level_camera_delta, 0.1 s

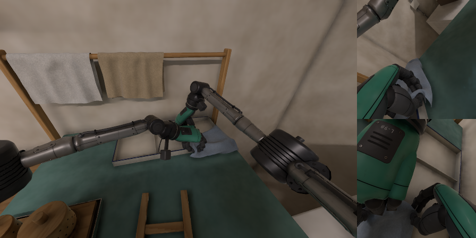R 49 389 466, 31 95 -1, -95 31 -5, 6, tips 16 40 121, 23 61 124, 6 61 123, -10 40 63, -21 39 57. L 74 391 372, 24 94 24, -95 27 -12, 7, tips 16 -40 121, 23 -61 124, 7 -63 123, -10 -40 63, -21 -39 57. Base. Head -6 26. Camera 424, 1 55 84, 100 -1 0

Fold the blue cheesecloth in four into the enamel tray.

R501495499500500500495t500503500i500498500m500499500r500501498l500500497 L501495500500500500495t500497500i500501500m500502500r500500498l501499498 B500500500
